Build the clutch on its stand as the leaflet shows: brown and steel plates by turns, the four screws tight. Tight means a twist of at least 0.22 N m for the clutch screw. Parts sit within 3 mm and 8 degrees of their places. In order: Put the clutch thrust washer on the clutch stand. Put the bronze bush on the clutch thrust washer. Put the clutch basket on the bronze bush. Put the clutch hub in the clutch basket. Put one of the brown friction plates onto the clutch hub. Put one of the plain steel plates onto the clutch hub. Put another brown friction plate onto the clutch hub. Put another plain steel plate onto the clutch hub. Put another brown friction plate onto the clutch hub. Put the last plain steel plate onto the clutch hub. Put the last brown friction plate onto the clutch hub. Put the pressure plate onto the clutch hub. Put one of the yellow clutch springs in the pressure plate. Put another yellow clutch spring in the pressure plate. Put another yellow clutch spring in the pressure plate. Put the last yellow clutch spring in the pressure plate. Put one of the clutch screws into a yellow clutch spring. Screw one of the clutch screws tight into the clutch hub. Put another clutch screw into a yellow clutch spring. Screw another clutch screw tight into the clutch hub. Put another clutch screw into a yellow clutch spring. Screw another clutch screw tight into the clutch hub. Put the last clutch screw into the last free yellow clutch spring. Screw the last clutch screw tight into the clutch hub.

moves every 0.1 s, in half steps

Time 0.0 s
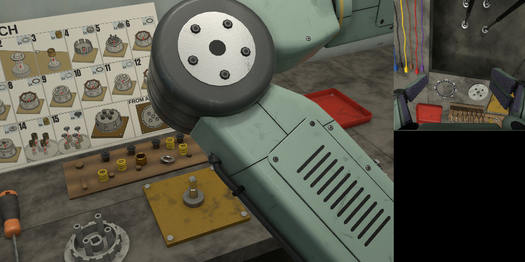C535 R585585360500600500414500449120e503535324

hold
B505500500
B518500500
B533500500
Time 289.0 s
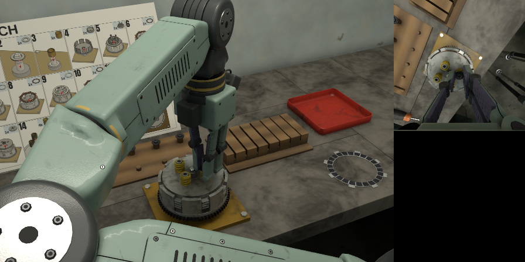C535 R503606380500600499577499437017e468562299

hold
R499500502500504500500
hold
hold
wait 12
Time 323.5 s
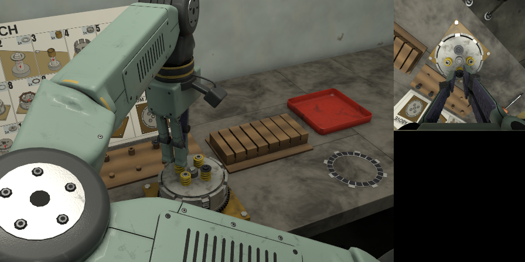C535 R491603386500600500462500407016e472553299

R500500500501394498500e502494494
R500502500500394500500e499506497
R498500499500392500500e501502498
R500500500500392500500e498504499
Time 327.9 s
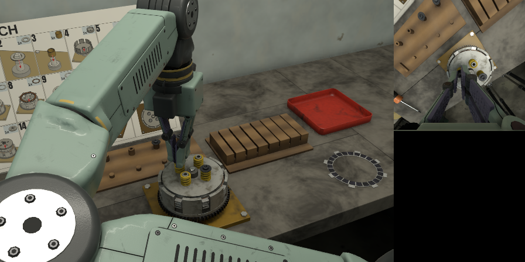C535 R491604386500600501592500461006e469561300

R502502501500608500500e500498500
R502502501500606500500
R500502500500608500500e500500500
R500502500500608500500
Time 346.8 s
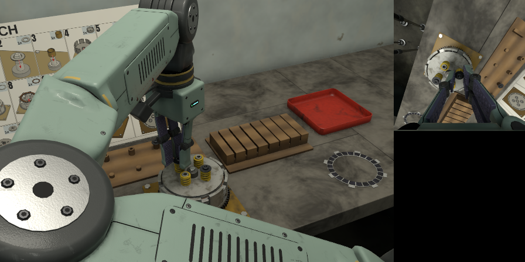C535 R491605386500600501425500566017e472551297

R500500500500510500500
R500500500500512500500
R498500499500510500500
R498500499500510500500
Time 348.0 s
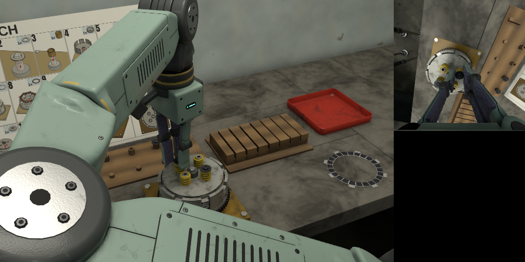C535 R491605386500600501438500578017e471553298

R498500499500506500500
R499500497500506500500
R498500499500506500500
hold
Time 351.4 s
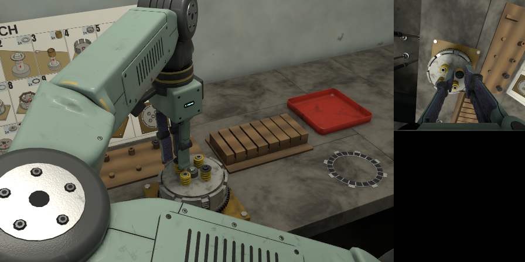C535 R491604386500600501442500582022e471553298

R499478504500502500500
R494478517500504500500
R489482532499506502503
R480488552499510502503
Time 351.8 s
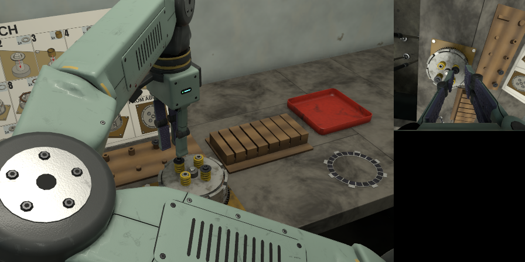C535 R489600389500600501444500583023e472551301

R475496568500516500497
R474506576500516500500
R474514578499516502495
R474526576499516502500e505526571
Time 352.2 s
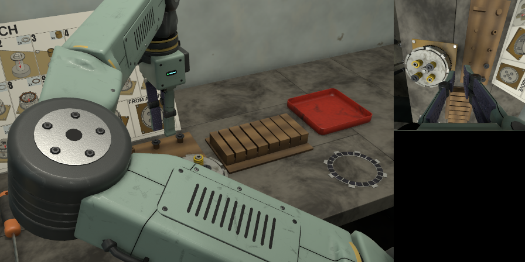C535 R484600405500600499454501589017e473553317

R474536571502514501500
R475546569502512501500
R479548563501510503500
R483548551501508503500
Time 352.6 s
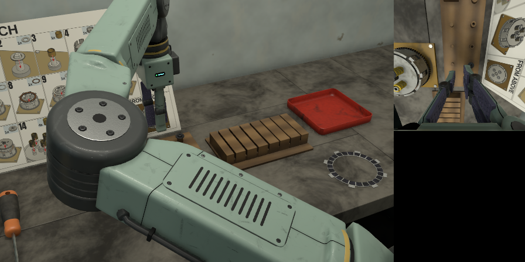C535 R479609420500600499463501593017e475560331

R485548539502506501503
R489544526
R493538515
R497526508502500501496
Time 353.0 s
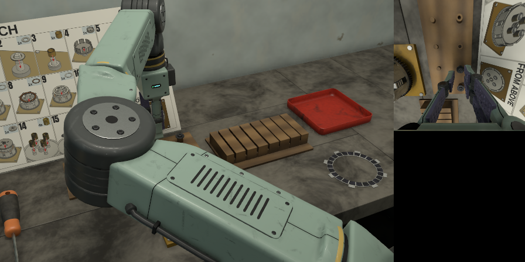C535 R476618426500600499465501594020e476565336

R499516504
R500508500
hold
R500500500
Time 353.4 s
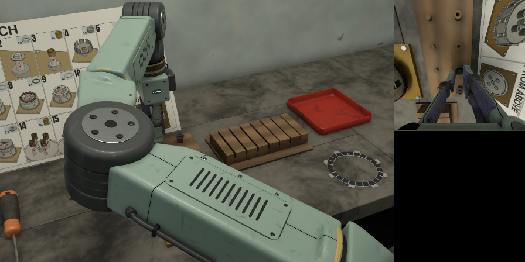C535 R476621426500600500465500594016e476566336

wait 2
R498500499
R496502499
R495504496
R497506497
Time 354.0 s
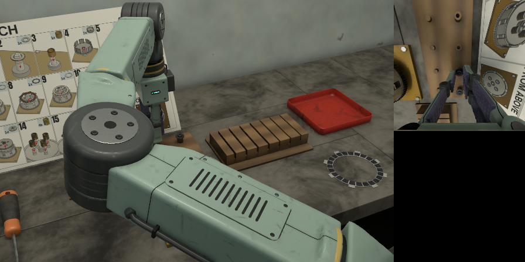C535 R476621426500600500465500594016e475566336

R498504499
R499504502
R500504500
R498506499
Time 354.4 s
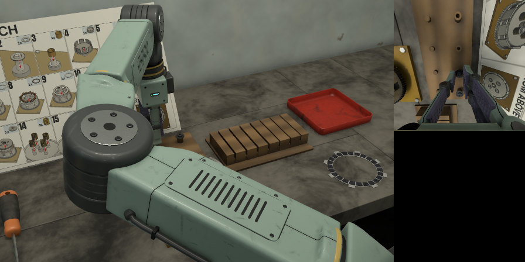C535 R476622426500600500465500594016e475567336

R498506499
R500504500
R502502501
hold
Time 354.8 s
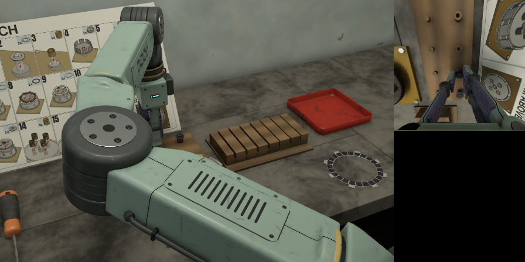C535 R475623426500600500465500594016e475567335

hold
R500502500
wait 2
R500502500500500500492
R500502500500500500492
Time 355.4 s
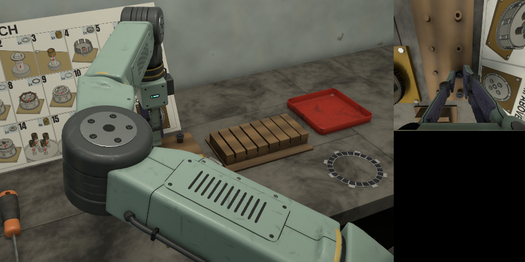C535 R475623426500600500465500594013e475567336

R500502500500500500492
R500502500500500500490
hold
hold
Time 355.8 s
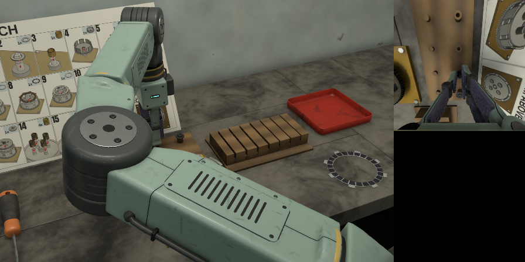C535 R475623426500600500465500594009e475567335

hold
R500502500500500500514
R502502501500500500505
hold
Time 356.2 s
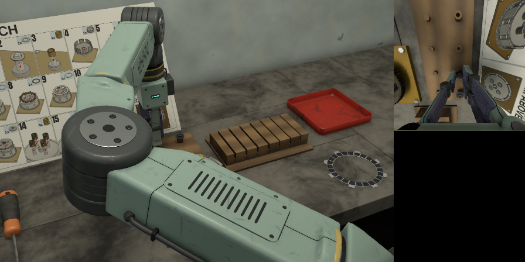C535 R476623426500600500465500594014e475567335

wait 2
R501502503
R501502503500502500493
R502502501500502500493
R500502500500500500495
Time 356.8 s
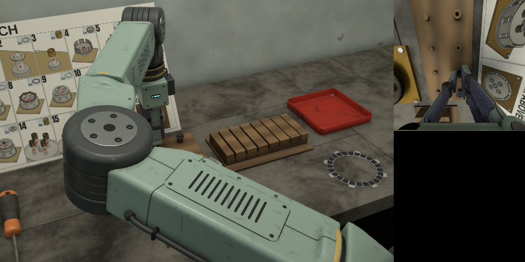C535 R476623426500600500466500594008e475567336

R500502500
hold
hold
hold
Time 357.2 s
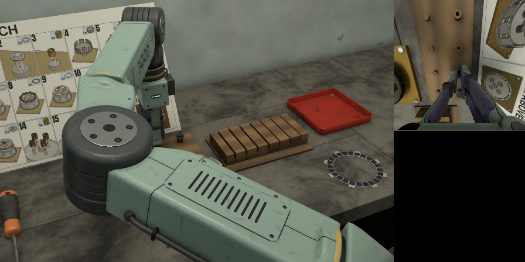C535 R476623426500600500466500594007e475567336

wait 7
R500500500
R502496501
R502488501
R502478501
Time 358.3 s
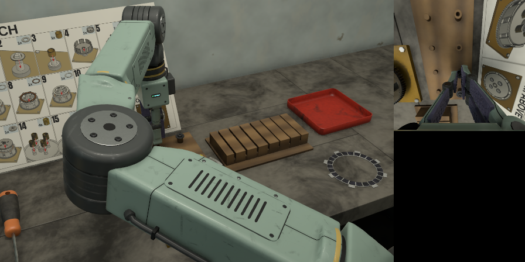C535 R476622426500600500466500594007e475567336

R503470499
R504464493
R508456482
R515446469
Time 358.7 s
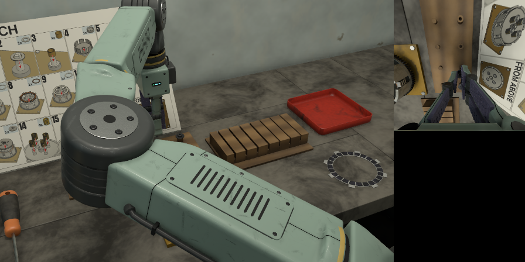C535 R477614424500600500466500594007e476563334

R522438459
R529436451
R533446446
R538458443e493480453
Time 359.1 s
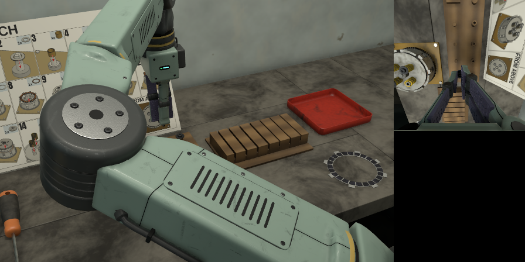C535 R483602414499600501466499594007e475555325

R543470436499498497500
R544482431
R546492427
R545498429498500499500
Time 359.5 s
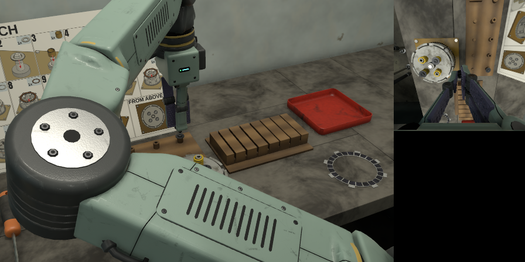C535 R492597400500600501465499594007e473552312

R539502439
R530506453
R518512472
R510516484
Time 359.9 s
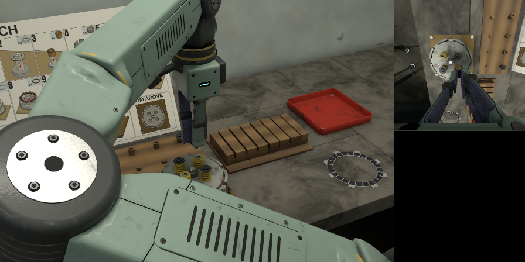C535 R499598390499600501465499594007e472551304

R504514493
R503508499
hold
hold
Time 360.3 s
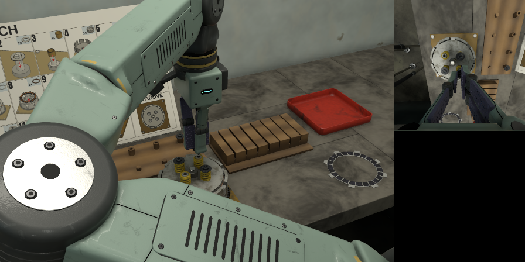C535 R500600389500600500465500594007e472552303

hold
R500502500
R500504500
R500504500
R500506500
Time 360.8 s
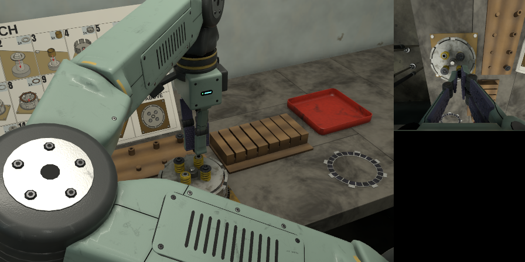C535 R500601389500600500465500594007e472552303

hold
hold
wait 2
R498500499
hold
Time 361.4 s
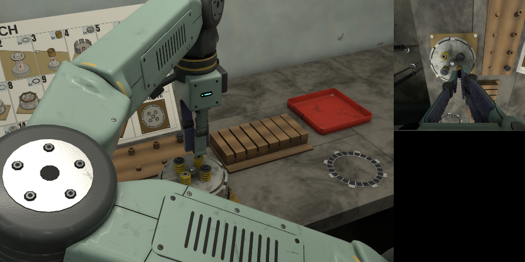C535 R499601389500600500465500594007e472552303

R500502500
R500504500e497510501
R500504500
R500504500
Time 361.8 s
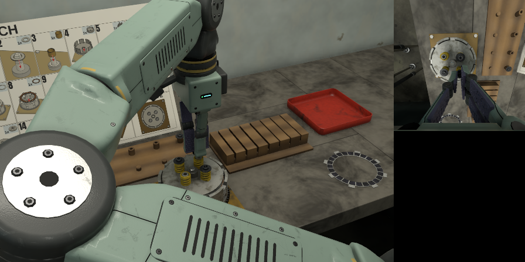C535 R499602389500600500465500594007e471553303

R500504500
R500504500
R500504500
R500506500
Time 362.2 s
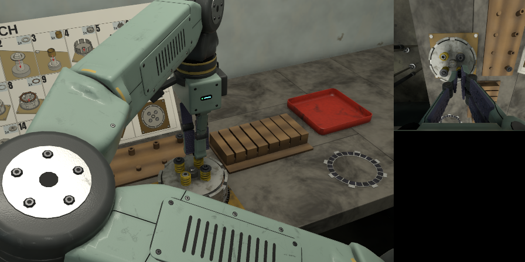C535 R499603389500600500465500594007e471554303

hold
R500504500
hold
hold
R498504499498524499500
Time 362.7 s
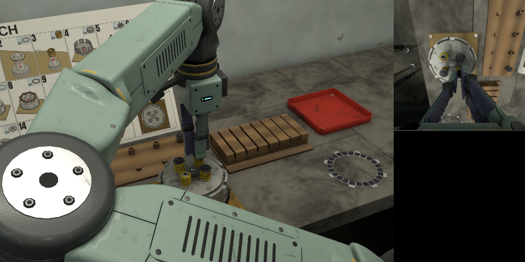C535 R500603389500600500467500594007e471554303

R498504499498550499500
R498504499500578500500
R498504499500598500500
R498504499500606500500
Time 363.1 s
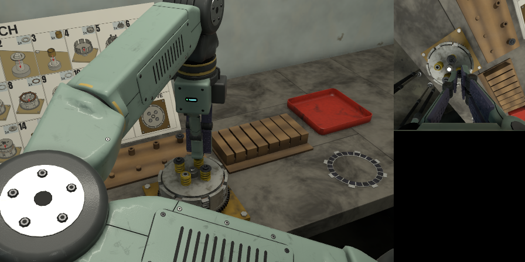C535 R499603389500600500527500596007e470559305

R498504499500608500500e497512503
R498504499500608500500
R498504499500608500500e500496500
R498504499500610500500
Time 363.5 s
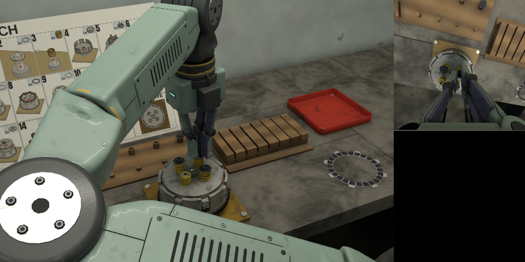C535 R499603389500600501587499549007e469561305

R500504500499608502500e503490499
R500504500499610502500e502496501
R500504500500610500500e503496499
R500504500498610499500e500502500
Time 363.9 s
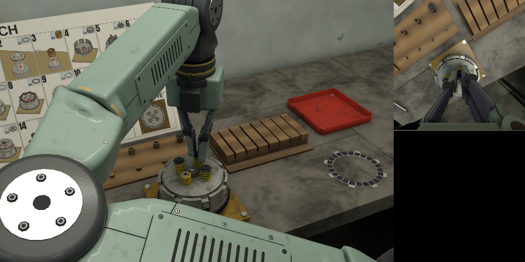C535 R499603389501600501596500471007e469561305

R500504500500610500500e499506502
R501504498500608500500e501498498
R501504498500608500500
R501504498499610502500e500498500
